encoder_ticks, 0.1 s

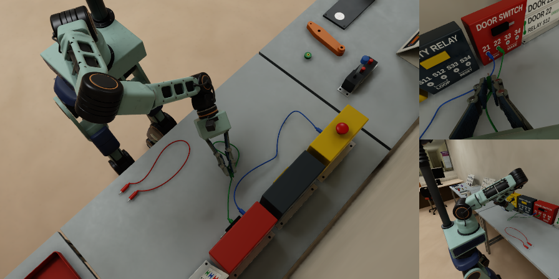R joints 26 67 55 125 -137 82 -46, 585 59 101, 74 -31 -59, -37 -93 1, 11. Torso joints 399. Base. Camera 823 -237 1174, -30 28 -91, 73 69 -3
2341,2815,2679,3465,494,2981,1528,11,399,0,0,2048

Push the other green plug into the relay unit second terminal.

2315,2826,2666,3423,432,2891,1468,0,399,0,0,2048
